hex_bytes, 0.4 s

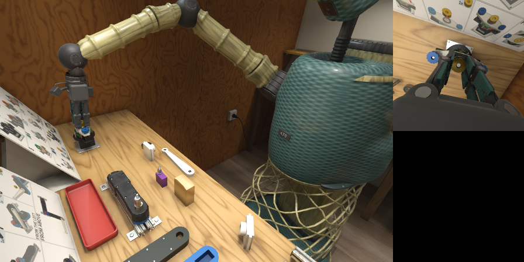R -426 373 708, -9 99 -6, -63 0 78, 26. Base. Camera 485, 2 49 87, 100 -4 0

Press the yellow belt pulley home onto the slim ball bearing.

81480075D800800800FFF800800800
